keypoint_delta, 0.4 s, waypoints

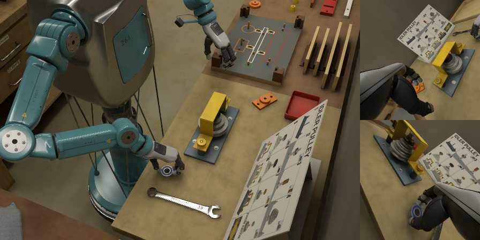R -83 1017 705, 0 100 0, 100 0 -6, 33, tips 16 22 124, 23 69 125, 6 70 126. L 91 863 1038, 0 100 0, -73 0 69, 60, tips 15 -9 125, 21 -84 125, 4 -84 125. Base. Camera 1899, -3 74 67, 100 4 0

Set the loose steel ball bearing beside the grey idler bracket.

R517474561514500499486500501t501519495i499491498m500489496 L501499500494500502503501498t500500500i500500500m500501500 B500500500
